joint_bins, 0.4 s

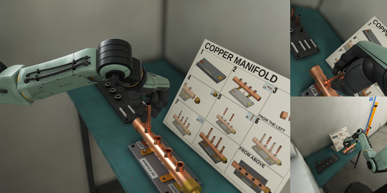R joints 66 7 105 35 -91 -57, 389 -368 129, 5 -1 -100, 100 -3 5, 11, tips 19 40 149, 31 69 150, 8 71 150, -14 52 68. Torso joints 763. Base. Camera -189 -780 641, 68 49 -54, 59 -81 0

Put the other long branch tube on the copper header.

127 136 149 129 105 145 56 129 126 127 128 132 128 128 130 128 128 126 136 128 128 128 128
